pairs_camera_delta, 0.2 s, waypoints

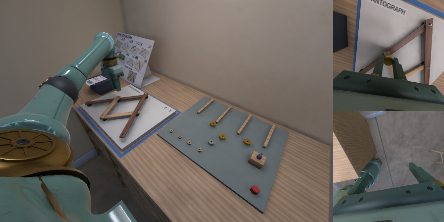R 536 291 -22, 0 77 63, 73 44 -53, 110. L -258 -121 712, 1 77 63, 78 39 -48, 25. Base. Camera 1309, 0 -77 -63

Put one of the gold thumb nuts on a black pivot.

R: position x=+0 y=+0 z=+0 | L: position x=-5 y=+15 z=+6 grip=-25 | base forward=+0 left=+0 turn_left=+0.0
